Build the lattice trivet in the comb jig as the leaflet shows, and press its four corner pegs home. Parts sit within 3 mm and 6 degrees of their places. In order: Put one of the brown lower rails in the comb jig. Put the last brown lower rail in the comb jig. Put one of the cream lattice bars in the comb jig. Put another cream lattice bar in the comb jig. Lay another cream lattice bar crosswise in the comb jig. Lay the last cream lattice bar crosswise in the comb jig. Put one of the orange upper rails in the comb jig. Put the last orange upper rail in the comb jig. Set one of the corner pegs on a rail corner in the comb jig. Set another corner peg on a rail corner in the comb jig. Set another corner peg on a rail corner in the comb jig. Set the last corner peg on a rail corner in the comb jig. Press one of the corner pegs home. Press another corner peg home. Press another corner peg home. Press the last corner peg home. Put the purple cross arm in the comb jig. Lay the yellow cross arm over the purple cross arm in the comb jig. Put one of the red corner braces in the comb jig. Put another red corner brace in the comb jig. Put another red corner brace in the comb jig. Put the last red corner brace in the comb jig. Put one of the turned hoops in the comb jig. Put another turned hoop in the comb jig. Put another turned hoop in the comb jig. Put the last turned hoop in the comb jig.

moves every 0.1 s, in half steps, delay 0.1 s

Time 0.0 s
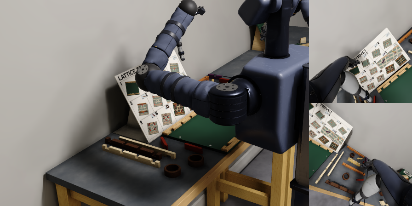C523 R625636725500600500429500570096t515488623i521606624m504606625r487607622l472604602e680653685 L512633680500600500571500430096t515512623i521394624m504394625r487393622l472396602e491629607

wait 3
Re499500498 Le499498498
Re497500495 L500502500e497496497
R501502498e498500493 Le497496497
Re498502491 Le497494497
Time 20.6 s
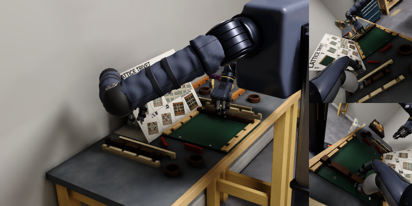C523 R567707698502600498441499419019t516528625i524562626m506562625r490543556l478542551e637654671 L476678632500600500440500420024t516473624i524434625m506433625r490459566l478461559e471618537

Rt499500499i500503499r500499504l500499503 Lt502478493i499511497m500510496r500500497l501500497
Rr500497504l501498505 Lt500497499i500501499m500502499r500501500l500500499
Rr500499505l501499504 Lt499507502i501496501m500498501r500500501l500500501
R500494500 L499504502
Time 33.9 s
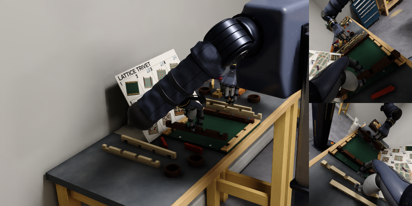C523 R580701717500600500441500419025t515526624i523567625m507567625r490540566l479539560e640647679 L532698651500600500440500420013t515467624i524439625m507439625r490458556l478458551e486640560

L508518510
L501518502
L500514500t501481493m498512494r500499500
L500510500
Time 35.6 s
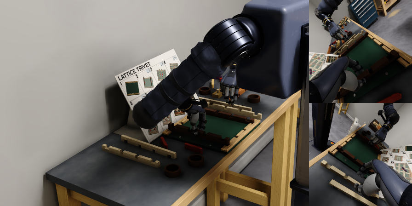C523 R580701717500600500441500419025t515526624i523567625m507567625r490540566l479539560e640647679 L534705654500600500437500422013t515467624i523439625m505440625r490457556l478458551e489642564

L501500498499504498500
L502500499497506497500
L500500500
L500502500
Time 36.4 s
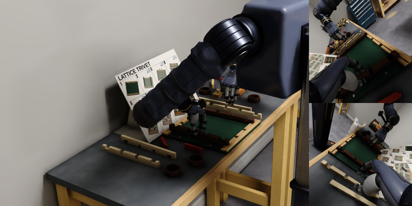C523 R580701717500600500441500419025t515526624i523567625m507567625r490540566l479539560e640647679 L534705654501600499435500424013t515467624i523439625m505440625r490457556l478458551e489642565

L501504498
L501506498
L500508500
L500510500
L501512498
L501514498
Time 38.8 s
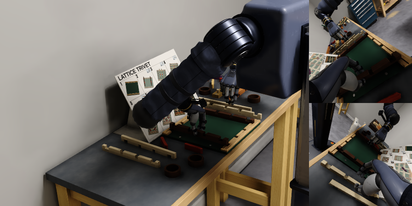C523 R580701717500600500441500419025t515526624i523567625m507567625r490540566l479539560e640647679 L534705654501600499437500423013t514467624i523439625m506439625r490457556l478458551e489642565

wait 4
L500498500501498498500t501483495i499507498m500510496
L502498501502496499500t501486496i499506498m500509497
L500498500502496499500t501487496i499505498m500508497
L501498498502496499500t501489497i500504499m499507497
L501498498502496499500t501490497i500503499
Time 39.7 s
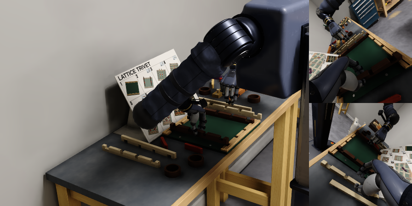C523 R580701717500600500441500419025t515526624i523567625m507567625r490540566l479539560e640647679 L534704654502600500438501421013t513468624i523439625m507439626r490457556l478458551e489642564

Lt501491498m499506497
L500500500500498500500t501492498i499503499
hold
Li500502499m500505498
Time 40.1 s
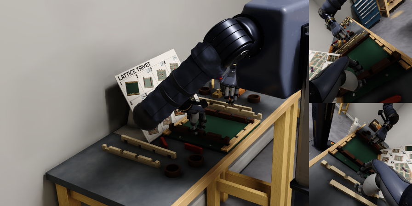C523 R580701717500600500441500419025t515526624i523567625m507567625r490540566l479539560e640647679 L534704654502600501440502420014t514468625i524439625m506440625r490457556l478458551e489643563

hold
hold
L501500502t500490497i499503499
L501500502498502499500t500489497
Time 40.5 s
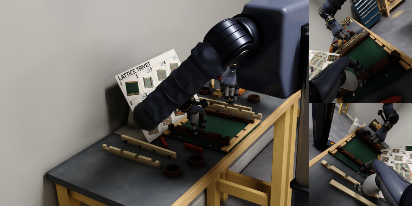C523 R580701717500600500441500419025t515526624i523567625m507567625r490540566l479539560e640647679 L534704654502600501440502420014t514468625i524439625m506440625r490457556l478458551e489643563

L499502502i499504499m500506498
L500504500t500489497
L500506500t500488497m500507497
L500506500t501489497
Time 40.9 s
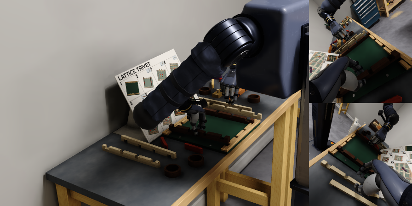C523 R580701717500600500441500419025t515526624i523567625m507567625r490540566l479539560e640647679 L535705654503600500440501420014t514468624i524439625m506439625r490457556l478458551e490643564

L500504500
L500504500t500490497m500506497
L500506500t500491497
Li500503499
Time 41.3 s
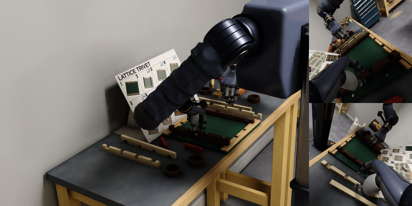C523 R580701717500600500441500419025t515526624i523567625m507567625r490540566l479539560e640647679 L535706654503600500440502420014t515468625i524439625m506440625r490457556l478458551e490643564

L501502498
Lt500488497i499504499
Lt501486496m499507497
Li499505499
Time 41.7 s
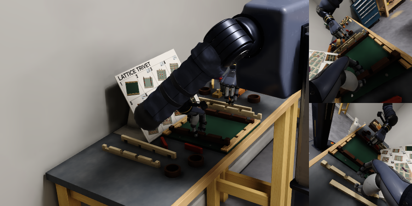C523 R580701717500600500441500419025t515526624i523567625m507567625r490540566l479539560e640647679 L535707654503600500440502420014t515468624i524439625m507440625r490457556l478458551e490643564

hold
L498502499t501487496
L498506499t501488496
hold
L501508498
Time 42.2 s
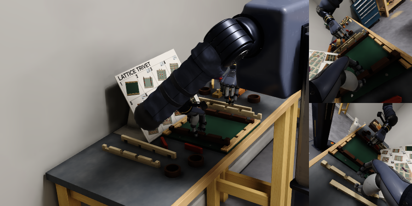C523 R580701717500600500441500419025t515526624i523567625m507567625r490540566l479539560e640647679 L535707654503600500440502420014t515468624i524439625m506440625r490457556l478458551e490643564

hold
L498508499t501486496i499505498
Lt501485495i499506498m500508497
Lt501484495
Lt501483495
Li499507498
hold
L499504498
L499502498t501484495i499506498
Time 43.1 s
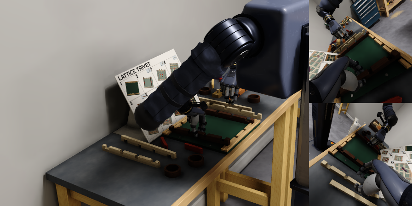C523 R580701716500600500441500419025t515526624i523567625m507567625r490540566l479539560e640647679 L535707654503600500440502420013t515468624i524439625m507440625r490457556l478458551e490643564

L497502497
L497500495t501486496m499508497
L497502495i499506498
Lt501487496m499508497
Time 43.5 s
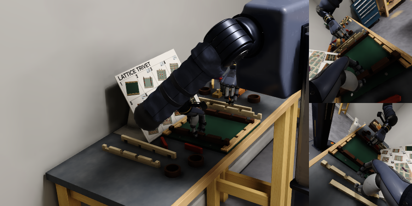C523 R580701717500600500441500419025t515526624i523567625m507567625r490540566l479539560e640647679 L534707654503600500440501420013t515467624i524439625m507439625r490457556l478458551e490643563

L499502498i499505498
L499504498t501488496m500507497
L498506499
L500506500m500508497
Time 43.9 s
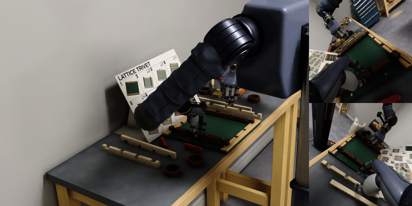C523 R580701717500600500441500419025t515526624i523567625m507567625r490540566l479539560e640647679 L534707654503600500440502420014t514467624i523439625m506439625r490457556l478458551e490643563

L500504500t502486496i499507498m499509497
Lt502484495m499510496
Li499508498
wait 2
Rt500501500i500499500m500499500 Lt501492498i500503499m500505498
Rt501508498i500496499m500496498r500500499l500500499 Lt500499500i500499500m500500501
Rt500502500i500499500m500499500r500501500l500499500 Lt500501500i500498500m500498500
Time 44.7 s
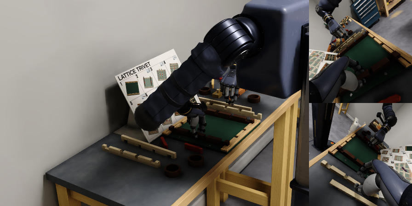C523 R580701717500600500441500419025t515527624i523567625m507566625r490540566l479539560e640647679 L534708654503600500440502420014t515467624i524439625m506439625r490457556l478458551e490643563

Rt501508498i500496499m500496499r500500499l500500499 Lt500503500i500497500m500497500
Rt499498501i500500501m500500501r500500501l500500501 Lt500504500i500496500m500496499
Rt500503500i500498500m500498500r500500499l500501500 Lt500504500
Rt499497502i500501501m500501501r500500501l500500501 Lm500497500r500501502l500501501
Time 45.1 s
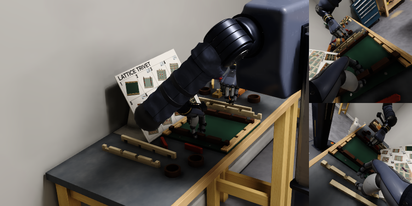C523 R580701717500600500441500419016t516532623i523564625m507563624r490540565l479539559e640647679 L534708654503600500440501420019t514469624i524436625m506436625r490457556l478458551e490643563

Rt500498501 Lr500502503l500501504
Lr500502507l500501503
Lt501501500r500500504l501501505
R500502500 L500498500i500499500r500501503
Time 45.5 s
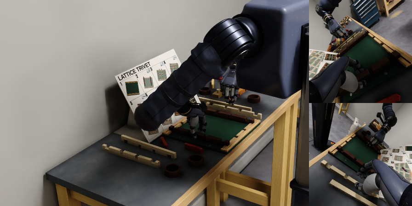C523 R580701717500600500441500419019t515530625i523564626m507564625r490540566l478539560e640647679 L534708654503600500440501420025t514473624i524433625m506433625r490458558l478459553e490643563

R500504500 L500492500r500500502l500500503
R500510500 L500480500l500500502
R499516498 L500468500r500500502l500500502
R499516498 L500460500r500500502
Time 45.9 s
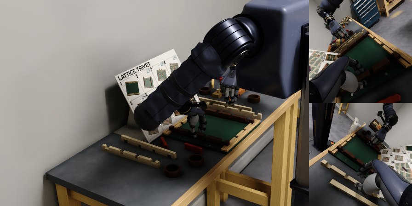C523 R580702717500600500441500419019t515529625i523564626m507564625r490540566l478539560e640647679 L534706654503600500440502420026t515473624i524433625m506433625r490459563l478460557e490643563

R499514498 L497458497
R501512498 L485464494
R500508500 L468470487r500501501l501501501
R500506500 L449476480
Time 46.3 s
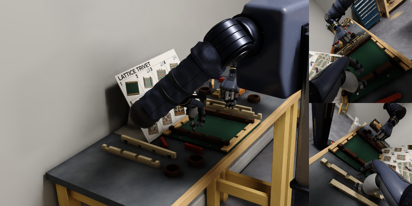C523 R580705716500600500441500419019t515529625i523564626m507564625r490540566l478539560e639648678 L533697653503600500440502420026t515473624i524432625m506433625r490459565l478460559e487640562

R498504499 L430482475500498500500
R498506499 L421484470
R500506500 L422486468499500502500
R500504500 L422486468
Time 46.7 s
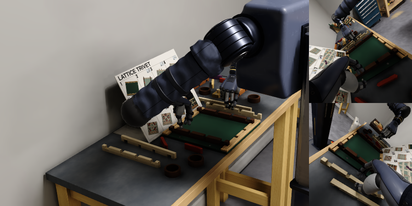C523 R579707716500600500441500420019t515529625i523564626m507564625r490540566l478539560e639648678 L519693648502600500440502420026t515473624i524432625m506433625r490460566l479461560e481635554

R500506500 L422486468e477468463
R500506500 L421486470500498500500
R501506498 L423486471
R501506498 L423486471
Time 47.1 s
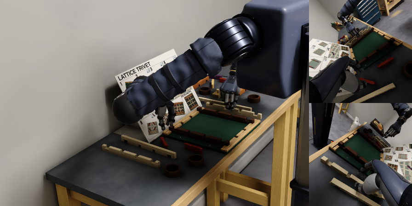C523 R580708716500600500441500419019t515529625i523564626m507564625r490540566l478539560e638648678 L503690642501600500440501420026t515473624i524432625m506433625r490460566l479461560e476628545

R500506500 L423486471499500502500
R500504500 L421486470
R500504500 L421486470
R500506500 L427486472
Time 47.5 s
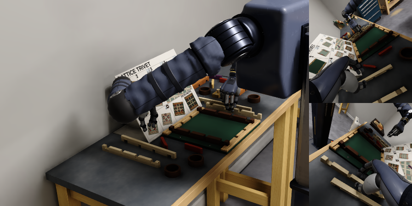C523 R580709716500600500441500419019t515529625i523564626m507564625r490540566l478539560e638648678 L484686634501600500441501419026t515473624i524432625m506433625r490460566l479461560e474624539

R500506500 L436488476
L451492482499498502500
R502502501 L468494487
L481496493
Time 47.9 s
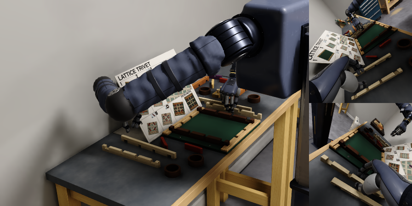C523 R579710716500600500441500420019t515529625i523564626m507564625r490540566l478539560e638649678 L470684628500600500442500419026t515473624i524432625m506433625r490460566l479461560e473621536

L490498497
R500500500
hold
hold
Rt500506500i500494500m500495500
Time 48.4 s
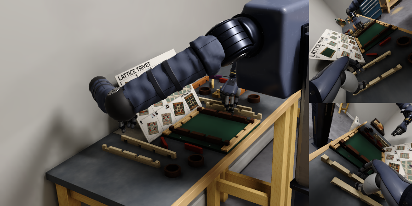C523 R580711716500600500441500419019t515529625i523564626m507564625r490540566l478539560e638649678 L467683627500600500442500419026t515473624i524432625m506433625r490460566l479461560e473621536

hold
Rt500506500i500493500m500495500
Rt500505499i500496499m500498499
Rt501511497i499494498m499495498r500500498l501500498
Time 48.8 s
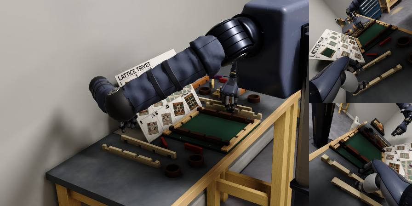C523 R580711716500600500441500419010t515534625i524559626m507559626r490540566l478539560e638649678 L467683628500600500442500419026t515473624i524432625m506433625r490460566l479461560e473621536

Rt501517494i499492497m499493497r500500497
Rt501514495i499494497m499494497l501500497
Ri499493498m500494498r500500497l501500497
Rt501511497r500500497
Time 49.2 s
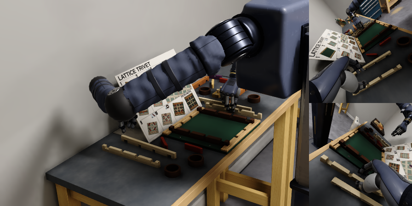C523 R580711716500600500441500419007t515536624i524558625m506559625r490540564l479539557e638649678 L467683628500600500442500419026t515473624i524432625m506433625r490460566l479461560e473621536

Rt501512496r500500497l500500498
Rr500500497l500500498
R500496500t501510497i499495498m500495498l500500498
R500488500t501508497m500496498r500501497l500501498
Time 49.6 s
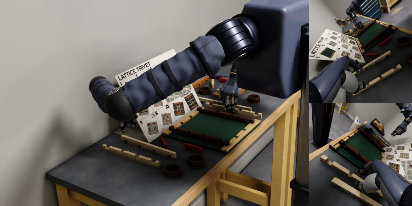C523 R580711716500600500441500419007t515536624i524558626m506558625r490540560l479539554e638649678 L467683628500600500442500419026t515473624i524432625m506433625r490460566l479461560e473621536

R500476500t501507498i499496498l500501498
R500462500i499496499
R501454498t501509498r499501499l500501499
R497454495t502512496i499495498m499495498
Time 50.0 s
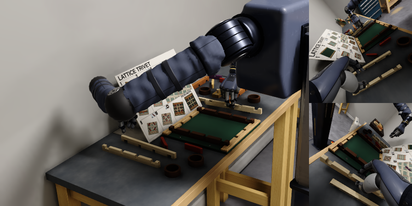C523 R580704716500600500441500419008t515535624i524558626m507558625r490541558l479540552e639648678 L467683628500600500442500419026t515473624i524432625m506433625r490460566l479461560e473621536

R492460485t501511497l500501499
R481470472t501510497i499495498m499496498r500501499l500501499
R472482459
R464492449t501511497m500495498r500501499
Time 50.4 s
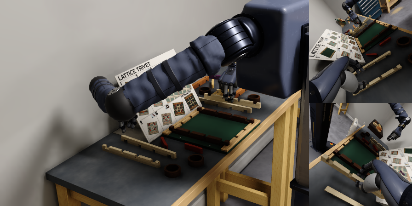C523 R577696712500600500441500420008t515535624i524558625m506558625r490542557l478542551e641648678 L467683628500600500442500419026t515473624i524432625m506433625r490460566l479461560e473621536

R459496443i499494498r500501499
R458496443
R456496442
R458498441
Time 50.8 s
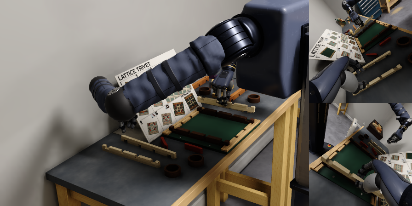C523 R568695699500600500441500419007t515536625i524558625m506558625r490543556l478542551e640651674 L467683627500600500442500419026t515473624i524432625m506433625r490460566l479461560e473621536

R460498441t501509497
R461500444e480520474
R467504454i499495498m500496498
R476512467
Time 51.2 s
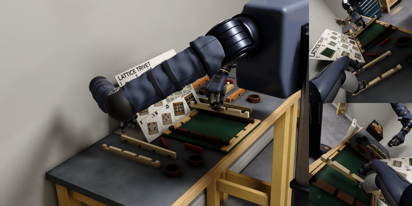C523 R559695687500600500441500419008t515535624i524558625m506558625r490543556l478542551e636655669 L467683628500600500442500419026t515473624i524432625m506433625r490460566l479461560e473621536

R485518479t501510497
R494524492t501511497i499494499m499495498
R501526498t501512496i499494498
R502524501i499493498m499494498
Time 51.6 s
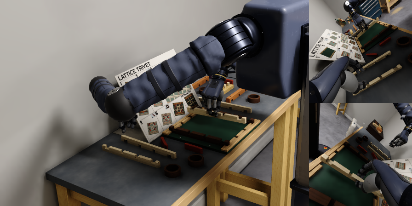C523 R556700683500600500441500419007t515536624i524558626m506558625r490543556l478542551e634657666 L467683628500600500442500419026t515473624i524432625m506433625r490460566l479461560e473621536

R500516500
R500510500t501511497i499494498
R500506500t501510497m500495498
Ri499495498
